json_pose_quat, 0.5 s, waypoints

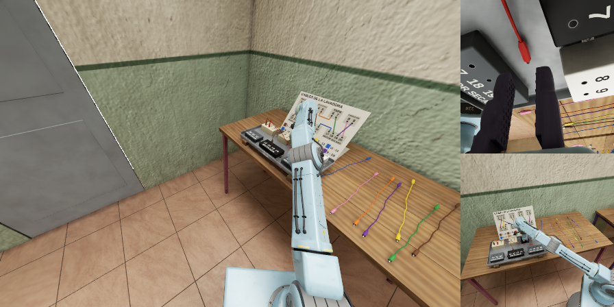R 719 -162 110, -20 -12 -97, 49 -87 0, 20. Base. Camera 25 190 620, 76 5 -65, 6 -100 0
{"arm": {"position": [0.719, -0.162, 0.110], "rotation": [0.032, 0.960, 0.254, -0.114], "gripper": 0.020}, "base": [0.000, 0.000, 0.000]}

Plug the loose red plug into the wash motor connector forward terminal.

{"arm": {"position": [0.716, -0.163, 0.095], "rotation": [0.032, 0.958, 0.258, -0.118]}}
